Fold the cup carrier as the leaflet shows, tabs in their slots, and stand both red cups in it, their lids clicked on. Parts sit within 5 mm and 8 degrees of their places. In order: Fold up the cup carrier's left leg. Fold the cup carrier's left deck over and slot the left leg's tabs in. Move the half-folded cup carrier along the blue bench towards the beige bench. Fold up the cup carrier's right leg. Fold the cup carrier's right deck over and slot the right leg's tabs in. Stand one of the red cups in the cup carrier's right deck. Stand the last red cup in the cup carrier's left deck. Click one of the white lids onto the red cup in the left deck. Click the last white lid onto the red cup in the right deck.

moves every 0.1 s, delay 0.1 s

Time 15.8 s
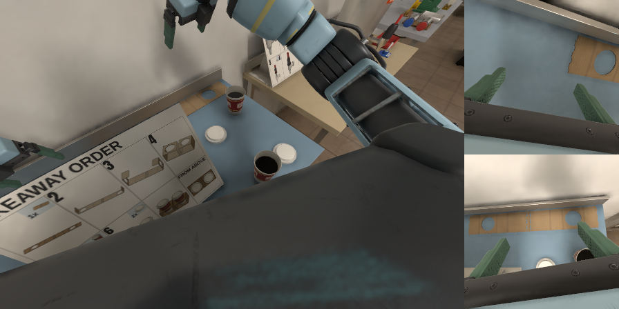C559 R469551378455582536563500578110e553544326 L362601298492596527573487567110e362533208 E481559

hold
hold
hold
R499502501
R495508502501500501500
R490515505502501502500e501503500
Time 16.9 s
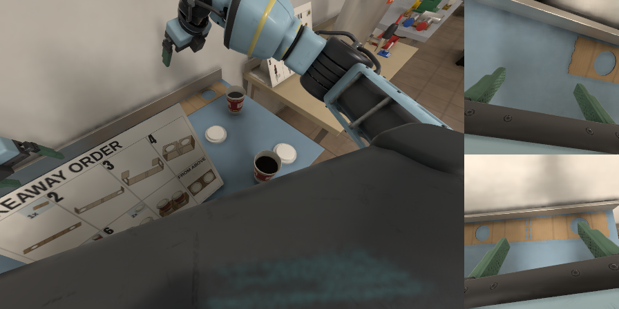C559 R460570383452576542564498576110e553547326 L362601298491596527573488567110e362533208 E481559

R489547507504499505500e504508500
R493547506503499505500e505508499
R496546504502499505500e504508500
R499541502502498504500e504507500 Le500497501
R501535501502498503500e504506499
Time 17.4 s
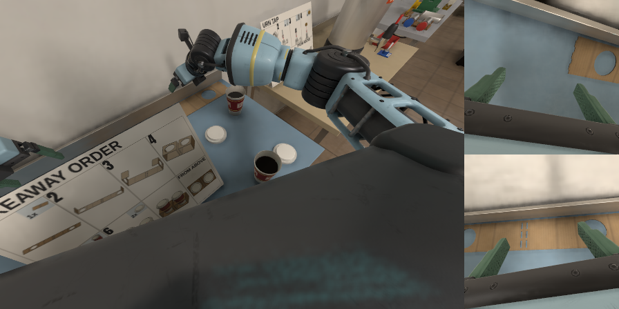C559 R456594386445570546564499577110e555551326 L362601298491596527573488567110e362533208 E481559

R502526501501498503500e503504499
R502519500500499502500e502503500
R501510500e502502500
Re501500500
hold
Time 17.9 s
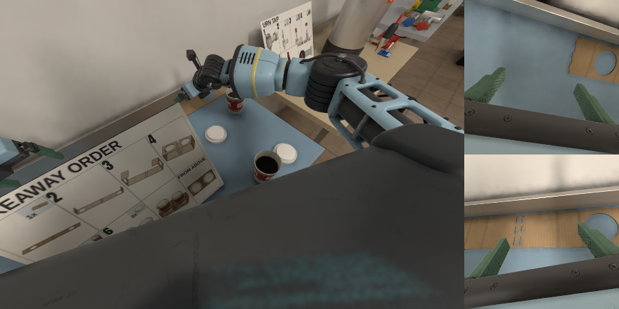C559 R457603387442567546563500578110e556553326 L362601298491596527573488567110e362532208 E481559

hold
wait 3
R501501500
hold
hold
hold
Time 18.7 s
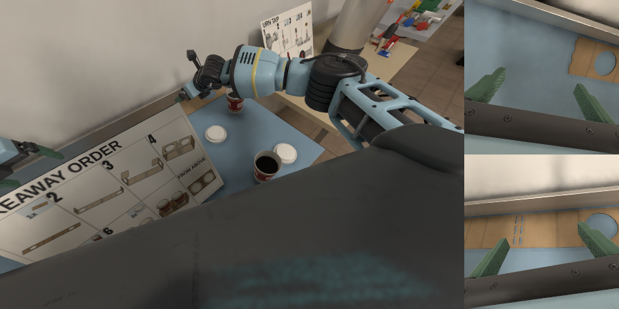C559 R457603387442567546563500578110e556553326 L362601298491596527573488567110e362532208 E481559

R500506501500500501460 L500503499500500500460
R501514503500500501460 L500508498500500500460
R500522505500500500460 L500513497500500500460
R498525506501501500500 L500514497500500500460
R496527507 L499512497500500500468
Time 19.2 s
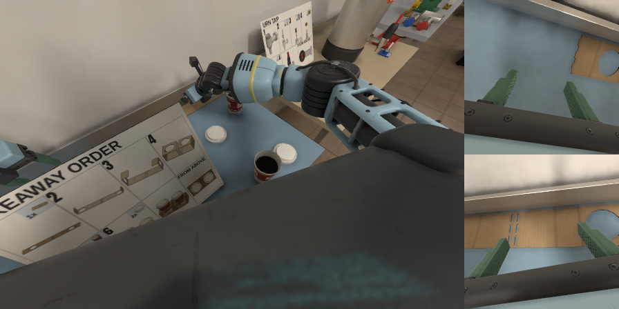C559 R457612389442567547563500578110e553558324 L362606297491596527573488567062e362534208 E481559

R494525508 L499509497
R491523508500500500460 L500505498
R490523508500500500460
R492521506500500500460 L500500500
R496517504500501500460
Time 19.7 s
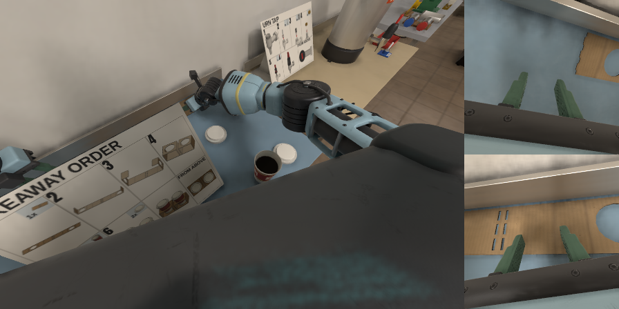C559 R453625393442567547563500578043e541566320 L362608296491596527573488567044e362535207 E481559

R499512502500501500460
R500509500500500500471
R500508500
R501508500
hold
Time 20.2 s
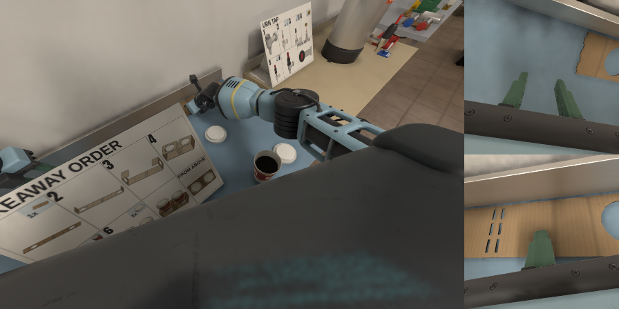C559 R452627394441565548563500577000e538568319 L362608296491596527573488567044e362535208 E481559

hold
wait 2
L500500502
hold
L499500502
hold
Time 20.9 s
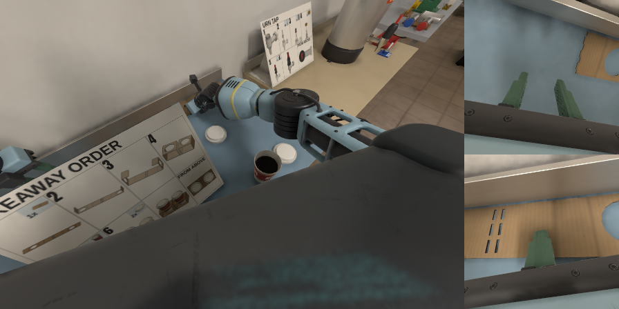C559 R452627394441565548563500577000e539568319 L362608296491596527573488567044e362535208 E481559

hold
L500500501
R500508495
R498508488
R495508480
R492508473
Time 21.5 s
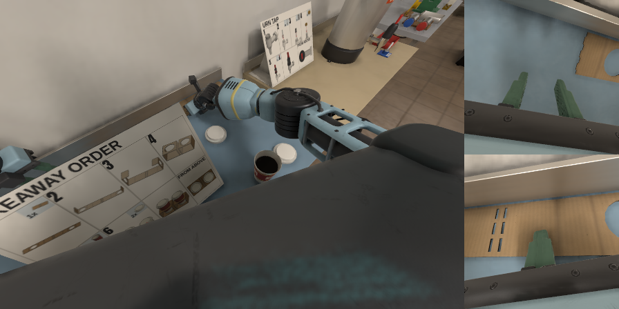C559 R451627391441565548563500577000e541567320 L362608297491596527573488567044e362535208 E481559

R490507469
R490507469499500499500e505502500
R489507468e503503499
R490506468
R488503469
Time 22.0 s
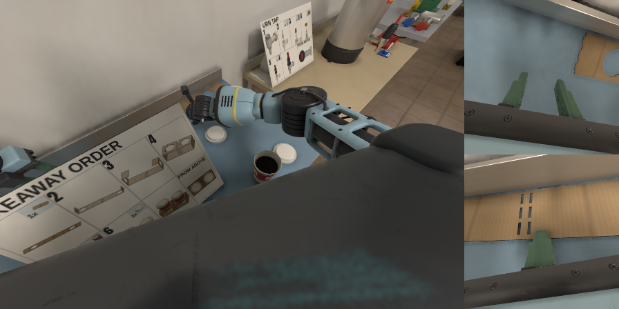C559 R445628376442566549564499577000e544568320 L362608296491596527573488567044e362535208 E481559

R489503472
R492503480
R495503489
hold
hold
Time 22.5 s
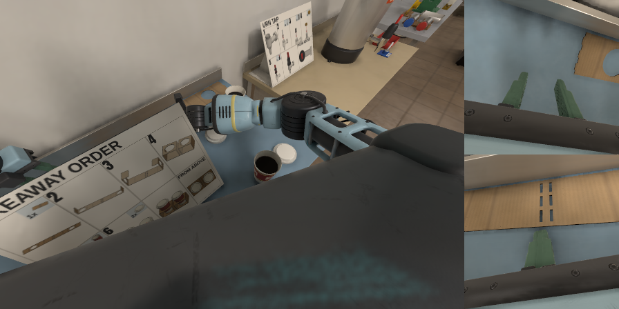C559 R442628368443566548564499577000e544570319 L362608297491596527573488567044e362535208 E481559

hold
R498500497 L503503510500500502540
R498498497 L507507522501500504540
R500494500 L512510534501500505540
R501491501 L514512541501500506529e510497547
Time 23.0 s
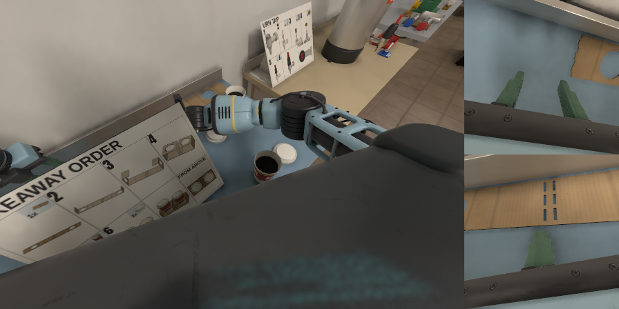C559 R442628367442567547563500577000e544569319 L364610303487595528573490567070e363534218 E481559

R501490501 L515512544501500507500e515496552
R501490501 L515513543501500508500e518501550
R500489501500499500500 L515514542501500508500
R501492500 L514518539501500507500
R501493500 L509521527
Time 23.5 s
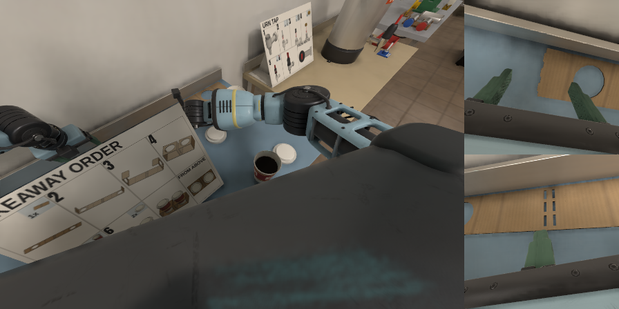C559 R442622367442567547563500578000e545566321 L372618327475592529574499567091e373536245 E481559

R500495500 L505524513501500502500
R499496499 L501522504
L500518500
L499513499
L500509500
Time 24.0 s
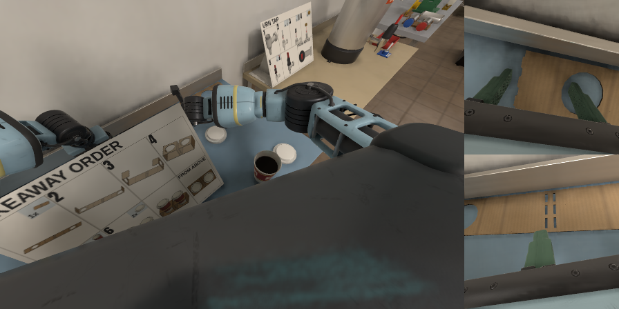C559 R442620367442567547563500578000e546566321 L374629333472591529574501568091e377543250 E481559

L500507499
L500507499
hold
hold
hold
